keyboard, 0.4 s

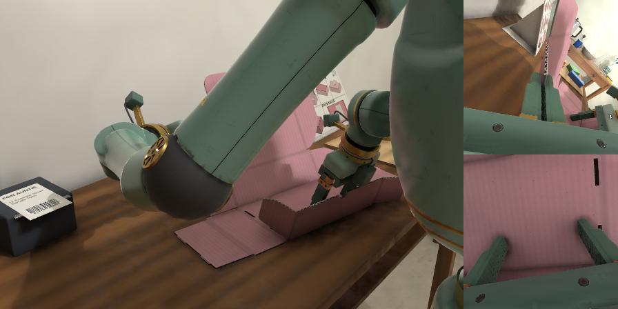R 193 446 846, -24 93 27, 75 0 67, 89. L -55 316 877, 55 15 82, 77 -46 -44, 2. Base. Camera 463, 0 38 92, 100 0 0

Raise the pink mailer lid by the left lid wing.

L> d5 r5 s8 i3 e2 j2 x2
